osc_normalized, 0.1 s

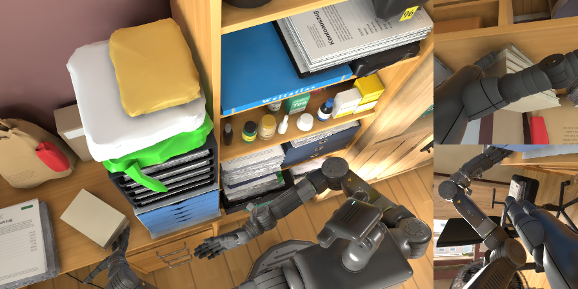R 203 341 872, -75 59 32, 44 79 -42, 30, tips 55 104 74, 26 144 97, 5 153 102, -18 145 97, -40 123 85. L 406 702 901, 90 43 0, -16 32 94, 96, tips 122 -1 31, 35 -147 92, 6 -157 98, -23 -148 94, -49 -122 85. Camera 64 396 2215, 37 -12 -92, -32 -95 0

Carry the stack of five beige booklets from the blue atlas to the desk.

[0.000, 0.000, 0.000, 0.000, 0.000, 0.000, 0.38, 0.000, 0.000, 0.000, 0.000, 0.000, 0.000, 0.000, 0.000, 0.000, 0.000, 0.000, 0.000, 0.000, 0.000, 0.000, 0.021, 0.007, 0.000, 0.000, 0.000, 0.000, -1.00, 0.000, 0.000, 0.000, 0.000, 0.000, 0.000, 0.000, 0.000, 0.000, 0.000, 0.000, 0.000, 0.000, 0.000, 0.000]
